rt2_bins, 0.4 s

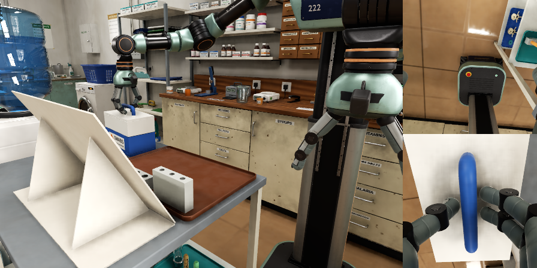R 418 -646 1015, 0 0 -100, 98 -19 0, 20, tips 0 -19 145, 12 18 146, -12 18 146. L 618 131 1038, 0 0 -100, 0 -100 0, 126, tips 0 75 145, 12 -74 147, -12 -74 147. Base. Camera 1034 164 1201, -77 -57 -28, -60 80 0

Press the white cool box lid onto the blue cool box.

0 128 129 115 129 127 128 213 128 128 128 128 128 128 128 128 128 127 129 128 128 128 128 0 128 128 128 128 128 128 128 128 128 128 128 128
